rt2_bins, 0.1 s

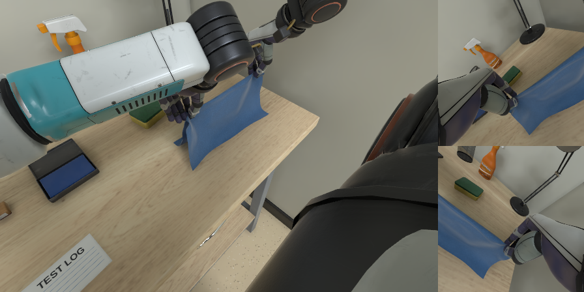R 386 -490 122, 0 0 -100, 100 -2 0, 0, tips 16 40 122, 21 53 121, 4 50 123, -12 48 119, -28 75 108. L 390 -274 122, 0 0 -100, -100 3 0, 0, tips 18 -45 122, 21 -59 122, 4 -49 124, -12 -48 120, -28 -50 106. Camera 92 -56 458, 44 -45 -78, -72 -69 0

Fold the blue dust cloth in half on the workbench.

0 138 137 134 128 128 128 255 128 128 128 128 128 128 128 128 128 128 128 128 128 128 128 137 137 134 128 128 128 255 128 128 128 128 128 128 128 128 128 128 128 128 128 128 128
